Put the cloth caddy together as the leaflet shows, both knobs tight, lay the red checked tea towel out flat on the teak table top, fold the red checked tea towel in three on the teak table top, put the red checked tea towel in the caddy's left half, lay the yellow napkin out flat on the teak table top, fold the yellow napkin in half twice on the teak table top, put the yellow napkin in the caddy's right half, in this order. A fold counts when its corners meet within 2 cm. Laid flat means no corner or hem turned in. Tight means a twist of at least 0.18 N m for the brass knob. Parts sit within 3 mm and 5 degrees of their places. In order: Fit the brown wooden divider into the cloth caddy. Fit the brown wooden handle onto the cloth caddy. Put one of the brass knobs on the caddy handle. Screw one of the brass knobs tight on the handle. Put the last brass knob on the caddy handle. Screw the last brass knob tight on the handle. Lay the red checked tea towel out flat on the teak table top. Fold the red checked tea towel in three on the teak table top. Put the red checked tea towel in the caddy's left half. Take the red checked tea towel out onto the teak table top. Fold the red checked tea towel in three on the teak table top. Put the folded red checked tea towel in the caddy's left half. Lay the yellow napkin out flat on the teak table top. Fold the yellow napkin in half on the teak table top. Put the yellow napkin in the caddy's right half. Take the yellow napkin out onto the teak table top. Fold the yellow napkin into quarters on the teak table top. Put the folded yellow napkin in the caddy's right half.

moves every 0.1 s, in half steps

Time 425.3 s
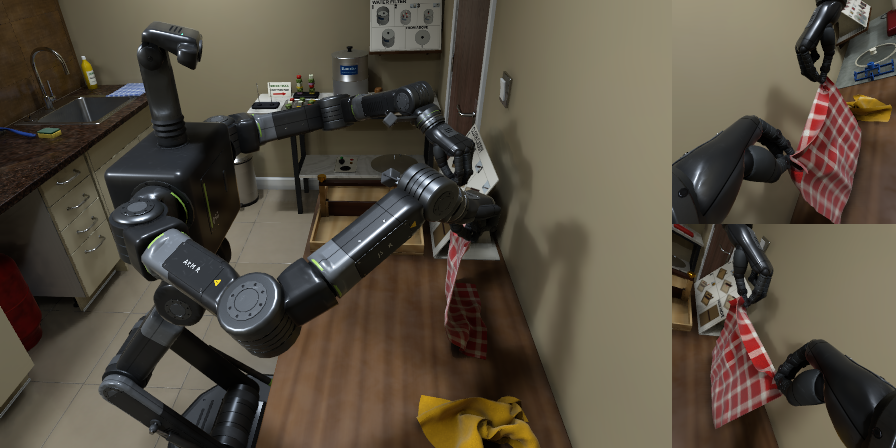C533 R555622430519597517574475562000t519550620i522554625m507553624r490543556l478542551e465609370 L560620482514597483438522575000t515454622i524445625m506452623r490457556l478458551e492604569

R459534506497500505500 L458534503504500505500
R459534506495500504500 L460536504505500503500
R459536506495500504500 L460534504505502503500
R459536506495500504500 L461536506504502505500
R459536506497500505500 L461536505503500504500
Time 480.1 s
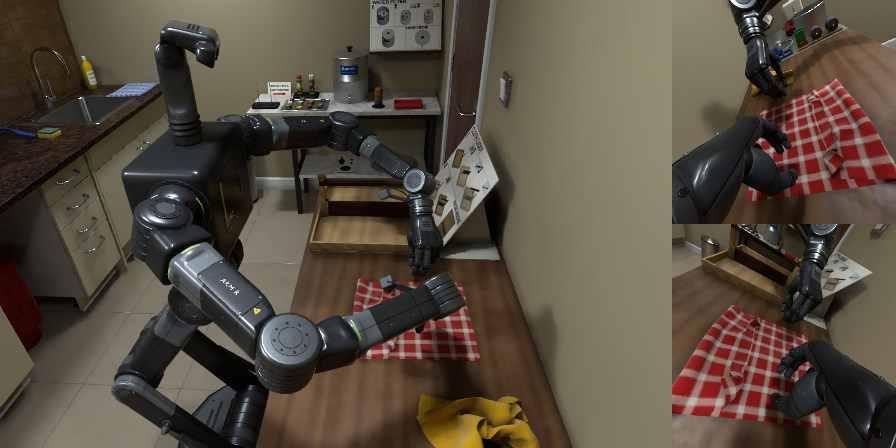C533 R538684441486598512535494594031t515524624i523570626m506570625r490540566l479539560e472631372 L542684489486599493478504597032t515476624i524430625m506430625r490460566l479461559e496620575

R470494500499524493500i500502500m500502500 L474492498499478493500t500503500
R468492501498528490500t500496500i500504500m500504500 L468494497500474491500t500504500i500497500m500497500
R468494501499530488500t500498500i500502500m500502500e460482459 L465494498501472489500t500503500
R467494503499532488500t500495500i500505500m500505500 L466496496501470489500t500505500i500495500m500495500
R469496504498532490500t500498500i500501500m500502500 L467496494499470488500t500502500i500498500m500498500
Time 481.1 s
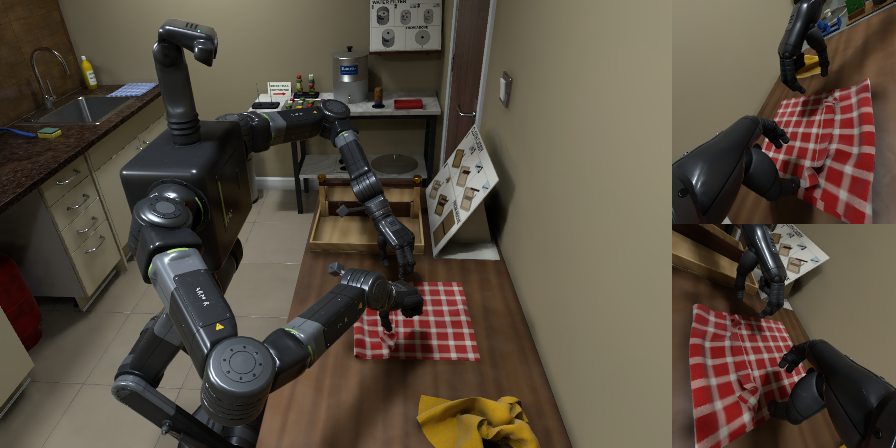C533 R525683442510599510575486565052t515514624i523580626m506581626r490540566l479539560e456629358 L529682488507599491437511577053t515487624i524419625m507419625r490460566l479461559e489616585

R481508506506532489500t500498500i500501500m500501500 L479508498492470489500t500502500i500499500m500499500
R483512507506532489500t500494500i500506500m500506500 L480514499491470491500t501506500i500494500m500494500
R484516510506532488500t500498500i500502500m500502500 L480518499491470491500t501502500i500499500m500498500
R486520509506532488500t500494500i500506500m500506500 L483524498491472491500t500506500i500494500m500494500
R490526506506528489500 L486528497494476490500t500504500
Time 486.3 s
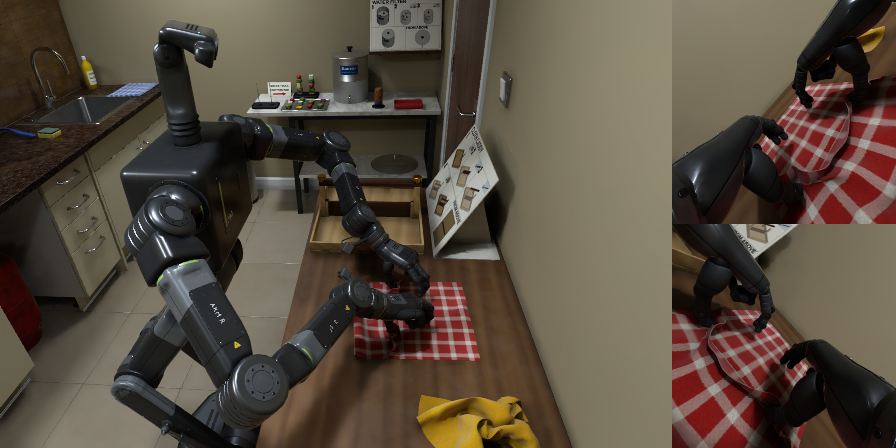C533 R535697450525596511590472534069t515505624i523589626m506589626r490540566l479539560e457650370 L538696484521597487418524552070t515495624i524411626m507411625r490460566l479461559e488637579

R516496490 L516498504
R516496490 L516496504
R517496489 L518496505
R515494488 L518496505
R514496487 L515496506
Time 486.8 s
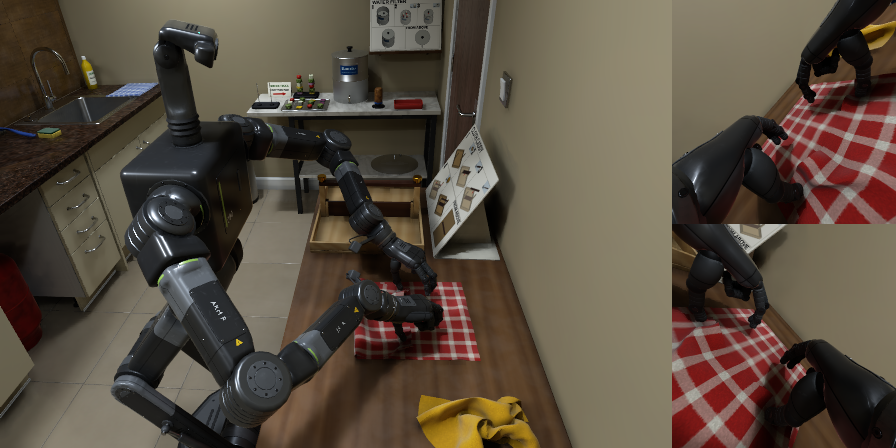C533 R539697448525596511590472534069t515505624i523589626m506589626r490540566l479539560e458648370 L542696485521597487418524552070t515495624i524411626m507411625r490460566l479461559e489636578

R513498489 L512496506
R509498491 L511496506
R505496494 L507498504
R503496495
hold
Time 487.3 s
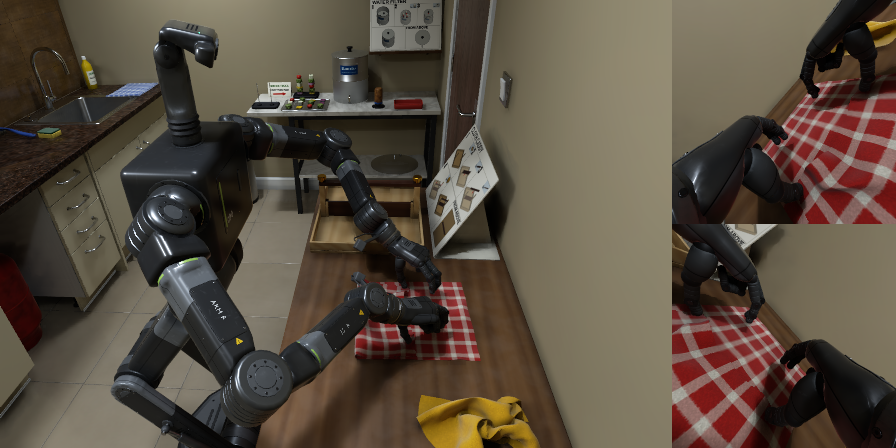C533 R542697445525596511590472534069t515505624i523589626m506589626r490540566l479539560e459647369 L545696486521597487418525552070t515495624i524411626m507411625r490460566l479461559e489635578

hold
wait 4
L500500500
hold
L500502500
hold
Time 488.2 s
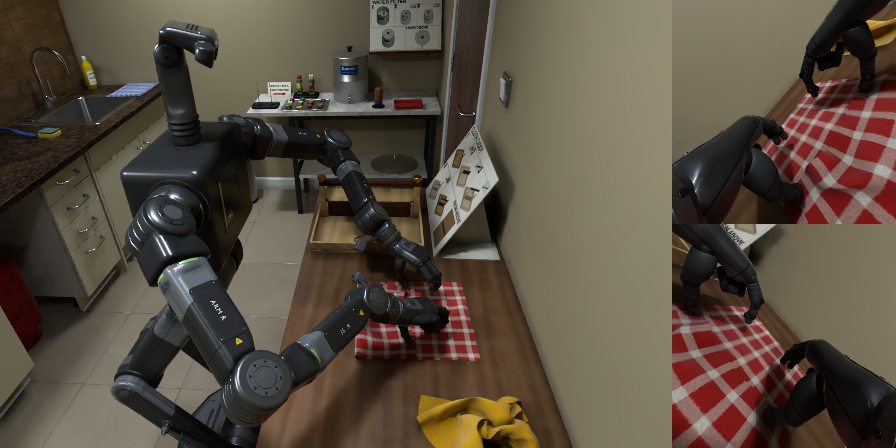C533 R542697445526596511590472534069t515505624i523589626m506589626r490540566l479539560e459647369 L545697486521597487418524552070t515495624i524411626m507411625r490460566l479461559e489635578

L498502499
hold
L498500499
L500500500
L500502500
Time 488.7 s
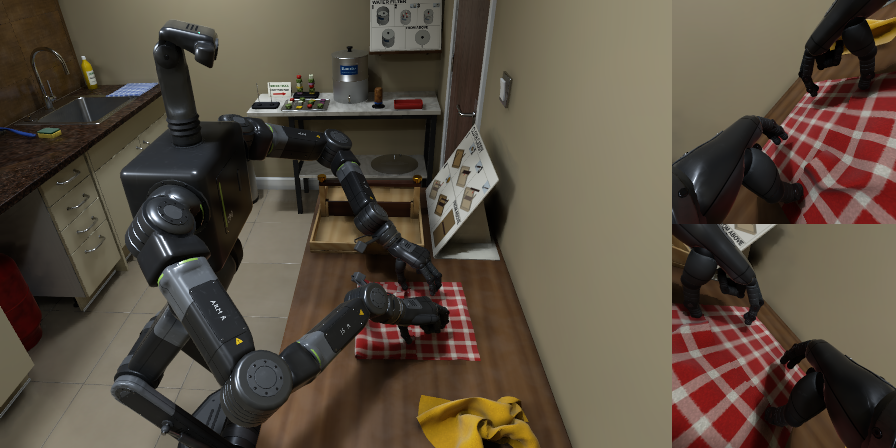C533 R542697445526596511590472534069t515505624i523589626m506589626r490540566l479539560e459647369 L545697486521597487418525552070t515496624i524411626m507411625r490460566l479461559e489636578

hold
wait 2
L499502502
L497502505
L497500510
L496502512t499500501
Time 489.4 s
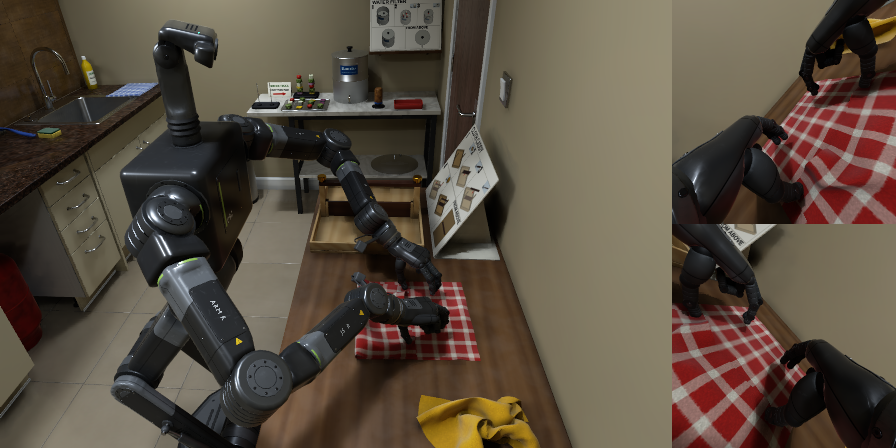C533 R542697445526596511590472534069t515505624i523589626m506589626r490540566l479539560e459647369 L545697487521597487418524552069t516495624i524411626m507411625r490460566l479461559e489636578

L498502512
L498502512
L498502512t498503500
L496502512
L496504512t498504499
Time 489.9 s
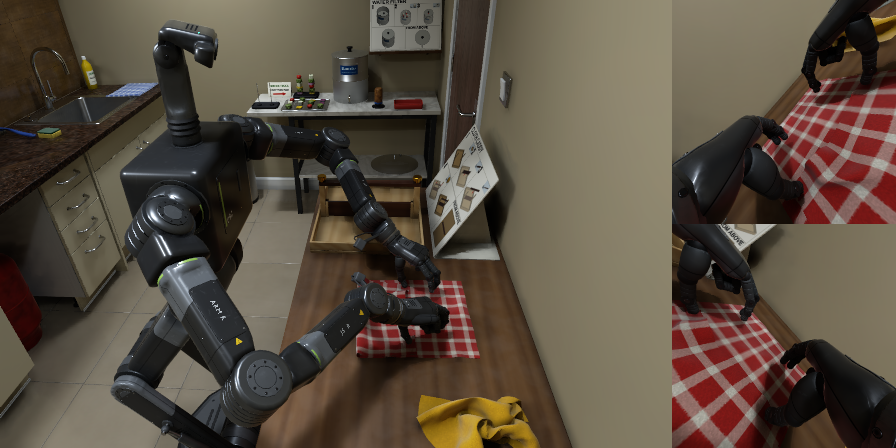C533 R542697445526596511590472534069t515505624i523589626m506589626r490540566l479539560e459647369 L545697489521597487418524552067t516493625i524411626m507411625r490460566l479461559e488635580

L498504512t498505499
L498502512
L498502508t497506499
hold
hold
hold
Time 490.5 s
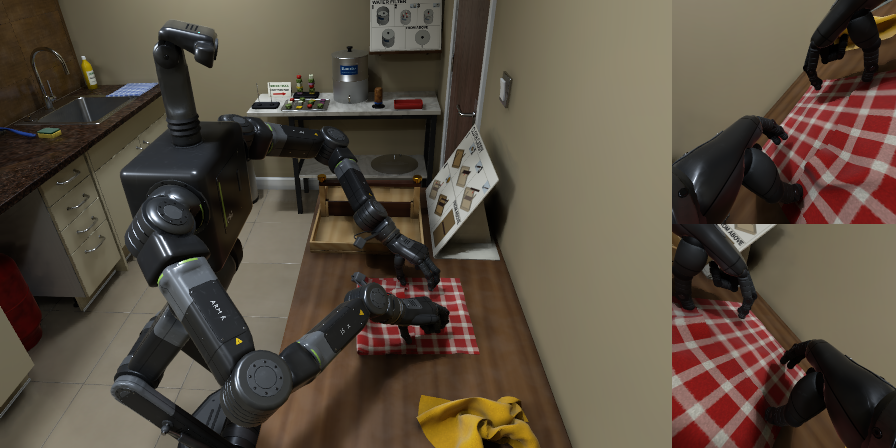C533 R542697445526596511590472534069t515505624i523589626m506589626r490540566l479539560e459647369 L545697490521597487418524552070t514496624i524411626m507411625r490460566l479461559e487635581

R499492502 L497496501
R499484502 L496488503t499503500m500501500
R500474500499496502500 L497478501500502500500t500502500
R498470499499492502500t500503500i500499500m500498500 L500470500500506500500t501496500i500502500m500503500
R504466497498486504500t500504500i500499500 L504466500502512501500t502495501i500501500m500501500
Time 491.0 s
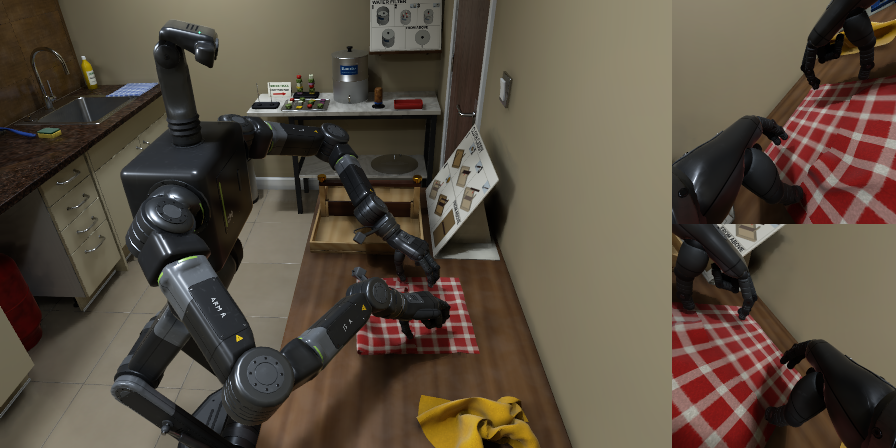C533 R542692445524596511589473537068t515506624i523588626m506588626r490540566l479539560e460644368 L545693491520597487419524554070t514497624i524412626m507412625r490460566l479461559e487633582

R511466492498478504500t500508500i500497500m500496499r500500498l500500498 L511462501504518502500t502489501i500504500m500504500r500500498l500499498
R519464485497474505500t500503500i500497500m500497500r500500499l501500500 L518462500504520505500t501495500r500500501l500500501
R524468481497474505500t500503500i500499500m500498500l501500500 L525464500503522504500i500501500m500502500r500500501l500500501
R527472478497476505500t500508500i500496500m500495500r500500499l500501499e526436493 L529468497503520504500t500493499i500504500m500505499r500500499l500500499
R527478478498478504500t500501500m500497500r500500501l499500500 L530472500503518504500t499500500i499500500m500501500r501500500l501500500
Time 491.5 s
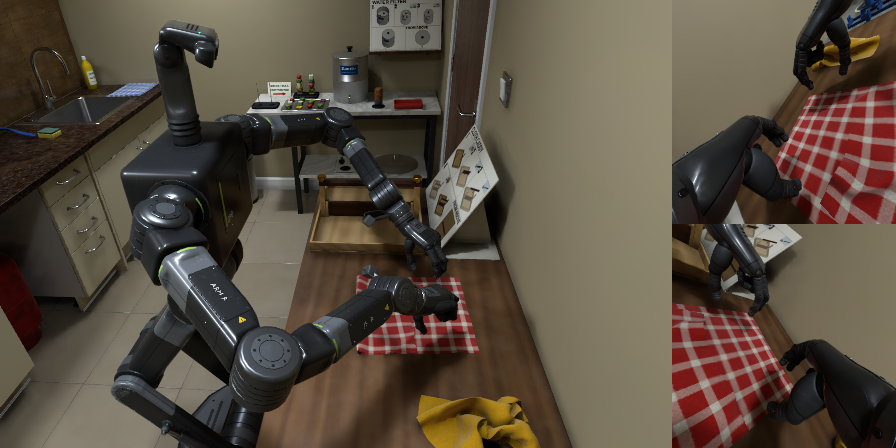C533 R548685442518598513580478555054t515514624i523584626m506583625r490540565l479539559e465631365 L551686490515598487429520567056t515487624i524416626m507417625r490460565l478461559e492620582

R526482480498484504500i500501500m500499500l500500501 L525478500503514504500t500495500i500503500m500503500r500500499
R519486485499488502500i500498500m500500501 L518484500502510501500t500501500i500502500m500500501r500500501l500500501e516456481
R509492491m500499500 L509490500m500501500
Rm500499500 Lt500502500
hold
hold
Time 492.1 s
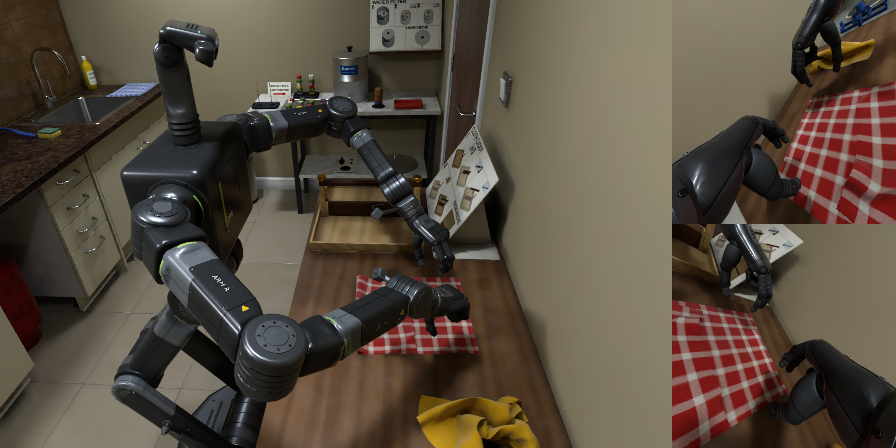C533 R551683439516598514576479561055t515512624i523582626m506581626r490540566l479539560e467625366 L554683490513598487433518572055t515488624i524418626m507419625r490460566l478461559e495611579

hold
R491500504499500502500 L489500499502504501500
R483504507497500505500t500501500m500499500 L480504499504508505500t500499500
R474508511495502506500 L469508495506510505500i500501500
R468512515494504508500 L463510494508514506500i500500499
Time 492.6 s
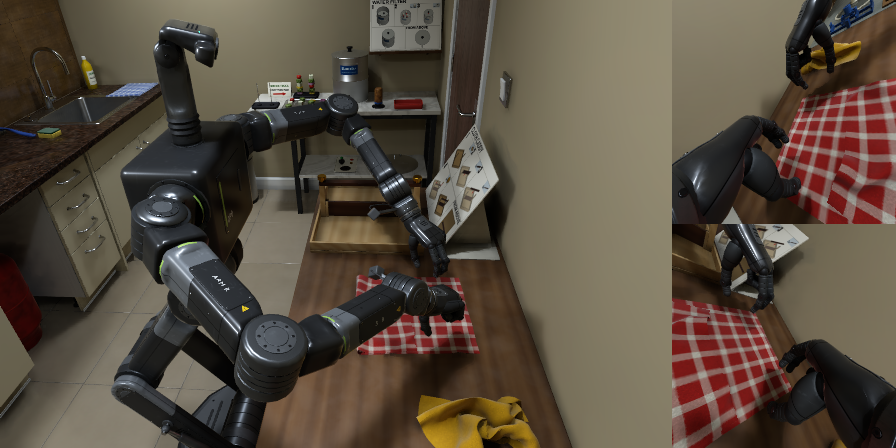C533 R548685440512599511578483561054t515512624i523582626m506581626r490540566l479539560e467625366 L550685489510599490436514576054t515488624i524419626m507418625r490460566l478461559e495609578

R464518517492504511500t500505500i500497500m500498500r500500499l500500499 L458516494511518508500t500495500i500502500m500503500r500500499l500500499
R467522516491504513500t500501500i500498500m500499500r499500500l500500499 L459520492513520509500t500499500i500501500m500501500r500500501l501500500
R472528515491504513500t500504500i500498500m500497500r500500499 L463526492513520509500t500495500i500503501m500502500r500500499
R478532511490504511500t500499500m500500499r500500501l500500501 L471528494511520508500t500501500i500501500r500500501l500500501e515488472
R484532510490502511500m500500499 L480530494511518508500e511508479
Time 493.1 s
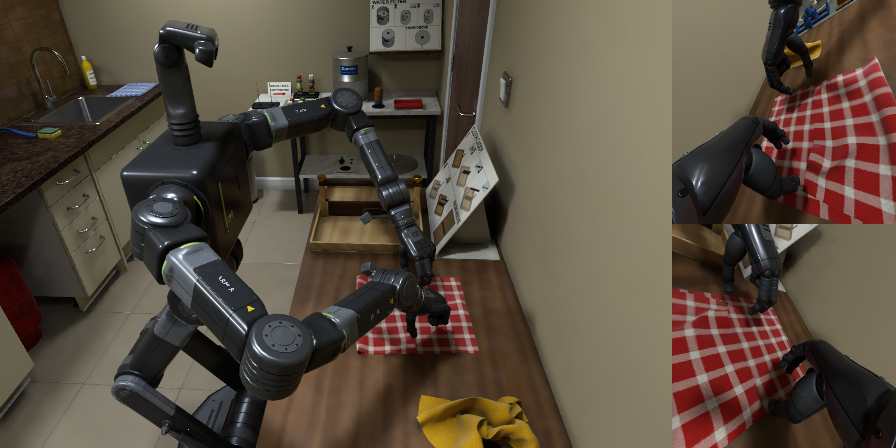C533 R540692443503600503581496559049t515515624i523579626m506579625r490540566l479539560e469627368 L541691488502600499449502586049t515484624i524421626m506421625r490460566l479461560e498604572

R489532508493502510500t500499500m500501500e516504517 L488530496510516507500e508528484
R496530503 L494532499507510504500
R499528502 L497532501
R498526499 L498528499
R498518499r500500499 L500520500
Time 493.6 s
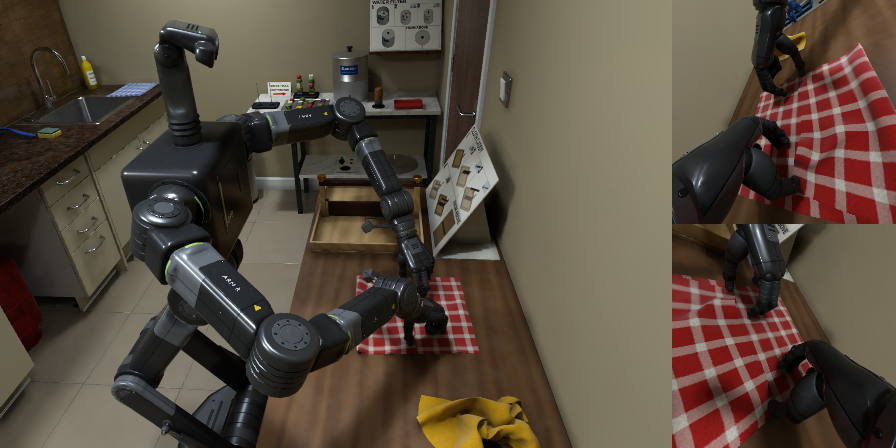C533 R540699444499600501581500558050t515514624i523579626m506579625r490540567l479539560e471630371 L541699488499600503455497589050t515486624i524421625m506421625r490460566l478461560e500610569

R498510499
L497502501
hold
hold
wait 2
R497502501 L497502501
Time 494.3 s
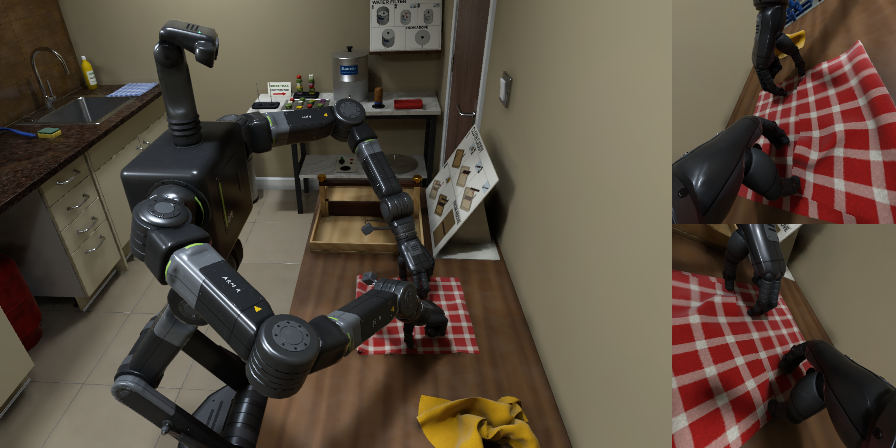C533 R540701444499600501581500559050t515514624i523579626m506579625r490540566l479539560e471631371 L541700488499600503455497589050t515486624i524421625m506421625r490460566l478461560e500611569

R497504501 L497504501
R497506501 L498506499
R498506499 L500506500
R498506499 L499506502
Lt500499500m500499500
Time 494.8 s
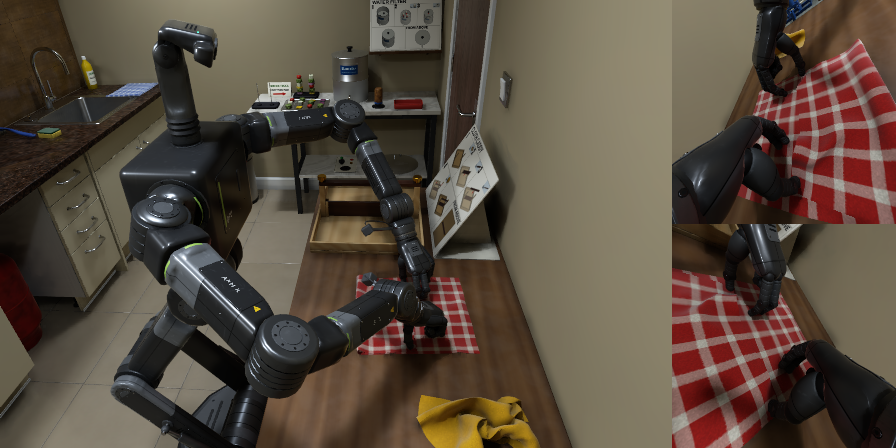C533 R540701444499600501581500559050t515514624i523579626m506579625r490540566l479539560e471631371 L541701488499600503454497589050t515486624i524421625m506421625r490460566l478461560e500611569

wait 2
R498506499
R498506499500500500500t501499500i500501500m500501500 Lt500501500i500498500m500497500
L496506503i500497500m500496500
R496506498t501497500i500502500m500502500 L495504504t500504500i500495500m499494500
L496504507t500505501
R495506497t501496500i500502500m500502500 L496506507t501508501i500494500m500494501
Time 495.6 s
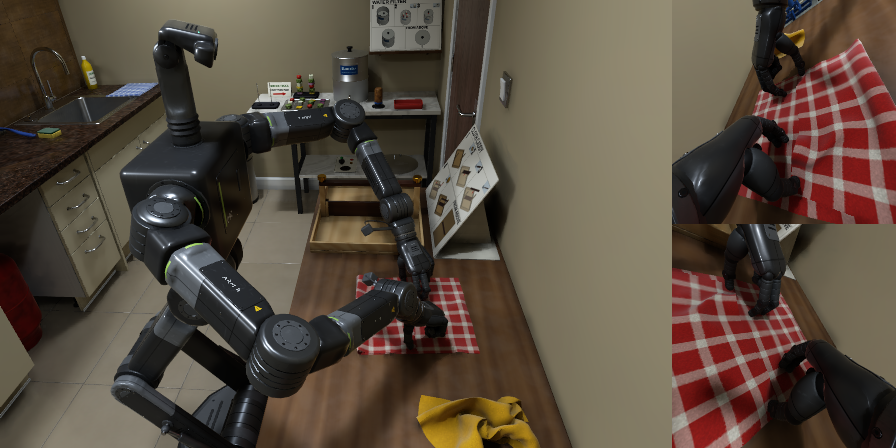C533 R540701444499600501581501559052t515514624i523581626m506581625r490540566l479539560e471631371 L540701488499600503455497589055t515486624i524417625m506416625r490460566l478461560e500611569

L495506509t501508501m500497501
R493504496t501494501i500502500m500502500 L493506510t500511500
L493506510t500511500m500499500
R493506496t500492501i500502500m500502500 L494506508t500513499i500498500m500497499
Rt499492500 L494506508t500511499
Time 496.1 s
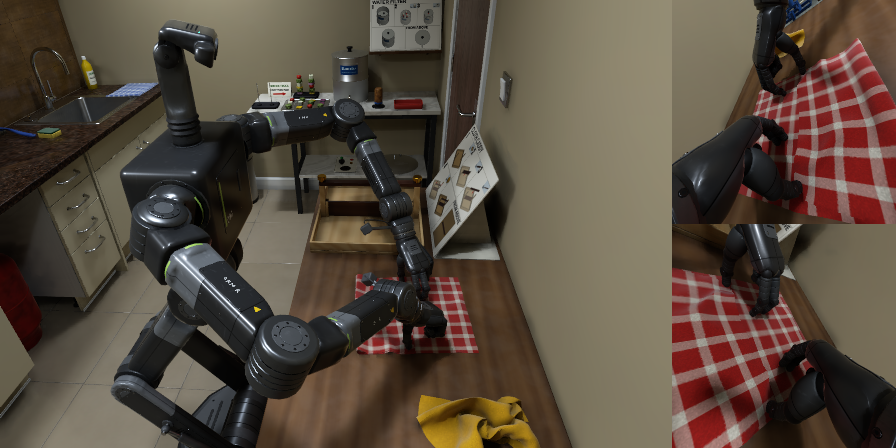C533 R539701444499600501581500559056t516512625i523583626m506583625r490540566l479539560e471631371 L540700489499600503454497589066t515493625i524412625m506412625r490460566l478461560e499611570

Rt499491500i500502500m500502500 L494506508t500512499i500497500m501496500
R494508495t499491499 L494504508m500498500
L495506506t501507499
R494506495t498492499 L495506504t500503499i500501500m500501500
Lt500493501i500503500m500504500r500500499l500500499
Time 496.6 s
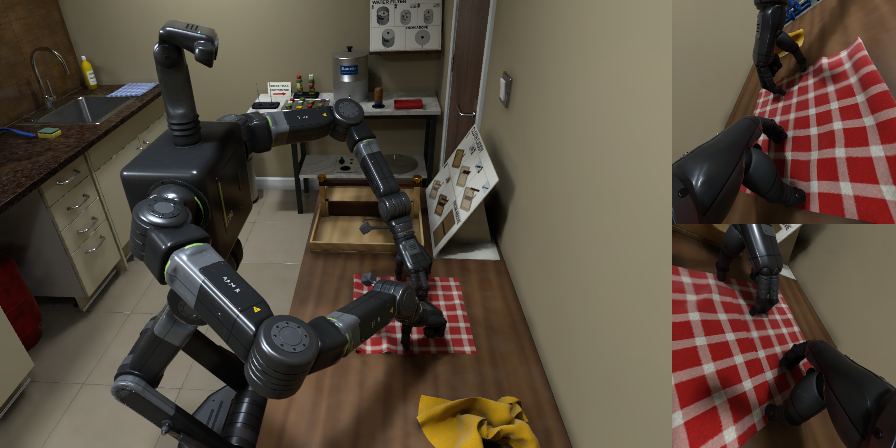C533 R539701444499600501581501559063t516507624i523585626m506585625r490540566l479539560e470631371 L540701490500600503454497589079t515503624i524410625m506408625r490460566l478461560e499611571

Rt498495500 Lt500487501i500506500m500506500r500500497l501500497
Rt498496500 Lt500485501i500506500m500507500
Rt499503500i500499500m500498500l500500499 Lt500488501r500500497l501499497
R497506496t500510500i500497500m500496500r500500498l500500497 Lt501492500i500503500m500504500r500500497l501500497
Rt500512500i500496500m500495500r500500497l501500497 Lt501495500
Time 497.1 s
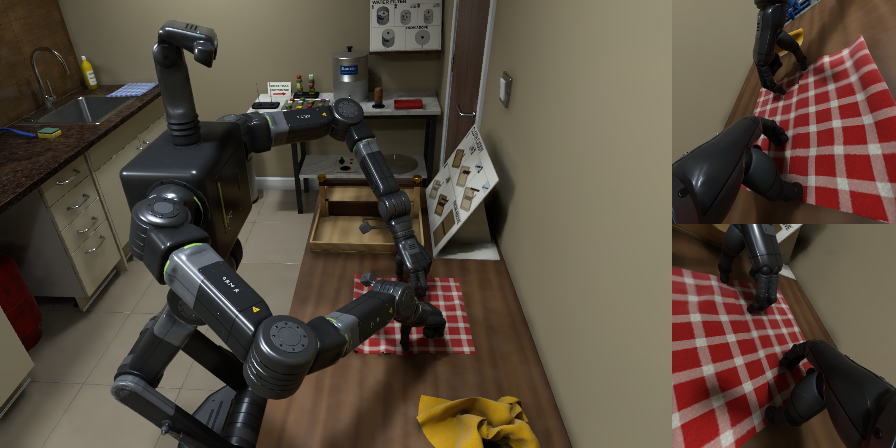C533 R539701443499600501581501559062t515507624i523584626m506584625r490540565l479539559e470631371 L539701490499600503454497589064t515494625i524416625m506415625r490460562l479460556e499611571

Rr500500497 Lt501497500r500500497l500500498
Rt500507500i500497500r500500497l501500497 Li500502500r500499499l499499499
Rm500498500r500500497 Lr500499500l500499501
Rt500503500r500501498l500501498 Lt500498500i500501500r500499502l500500502
Lr500500502
